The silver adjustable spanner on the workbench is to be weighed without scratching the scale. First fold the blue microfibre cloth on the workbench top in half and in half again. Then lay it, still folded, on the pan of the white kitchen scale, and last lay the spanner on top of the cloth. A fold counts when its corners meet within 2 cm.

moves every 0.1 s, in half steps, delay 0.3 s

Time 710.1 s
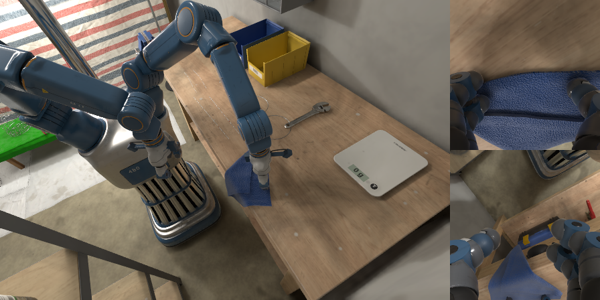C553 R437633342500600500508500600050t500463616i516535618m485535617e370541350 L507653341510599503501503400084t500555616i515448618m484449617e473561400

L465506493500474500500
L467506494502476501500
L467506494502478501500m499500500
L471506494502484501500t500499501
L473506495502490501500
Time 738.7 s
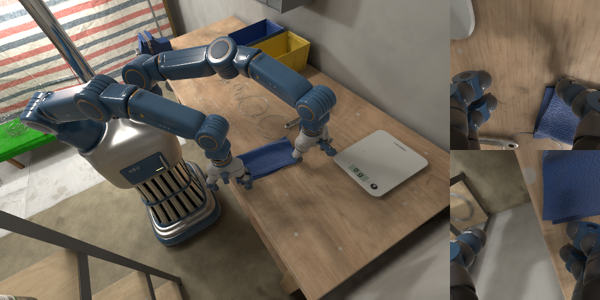C553 R483652329508599486599493509079t500449616i515550618m485550618e407581361 L548651354511599506415513449064t500544616i515458617m485458617e487590405

hold
R500500500
R500504500 L500504500
R500510500 L500510500
R500512500 L500512500
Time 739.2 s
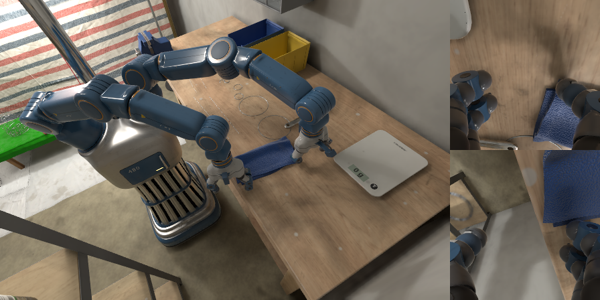C553 R483652329508599485599493509079t500449616i515550618m485550618e407580361 L548651354511599506415513449064t500544616i515458617m485458617e488591406

R500510500 L500510500
R500510500
hold
hold
L502508501
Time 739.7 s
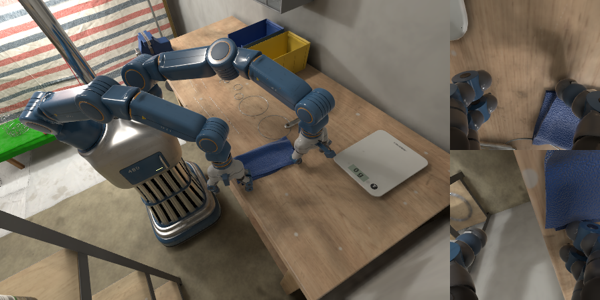C553 R483654329509598485599492510079t500449616i515551617m485550618e407581361 L548652354511599506415512449063t500543616i515458617m485458617e488591405

L503508504t500501501
L504508505
L508508506t500501501
L510508507
L509508509
L509508509
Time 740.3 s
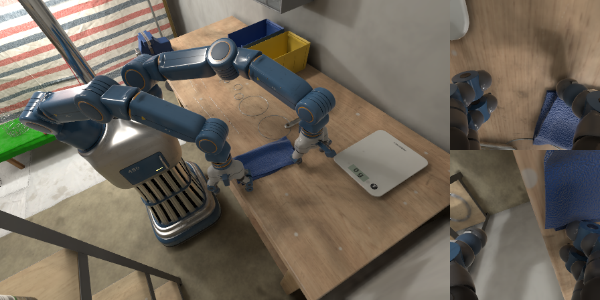C553 R483654329510598485599491510079t500449616i515550617m485550618e407581361 L549652355511599505415512449065t500545616i515458617m485458617e488592405

L510508507t500498500
L508508506
L506508505t500497500
hold
Lt500496499
